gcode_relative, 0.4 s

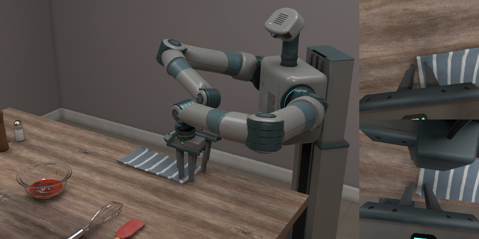R 453 171 16, 15 9 -98, 71 -70 5, 32. L 510 227 16, -4 -10 -99, 71 -70 4, 30. Camera 856 1739 888, -19 -90 -39, -98 21 0

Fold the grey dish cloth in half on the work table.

T1 G91 G1 X3.5 Y-4.4 Z-2.3 A-0.6 B-0.7 C0.0 S26.9
T2 G91 G1 X3.8 Y-3.9 Z-2.2 A-0.6 B-0.7 C0.0 S25.7
